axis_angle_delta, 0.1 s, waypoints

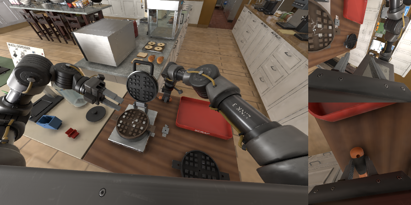R 657 -61 855, 1 7 -100, -97 25 0, 33. L 368 159 1146, -25 -87 -42, -12 -41 91, 58. Base. Camera 126 5 1469, 62 3 -78, 6 -100 0

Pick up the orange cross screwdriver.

right position: 0.0 0.0 0.0; rotation: 0.51 -0.86 -0.06 0.1; gripper: 0.0
left position: 0.0 0.0 0.0
base: 0.0 0.0 0.1
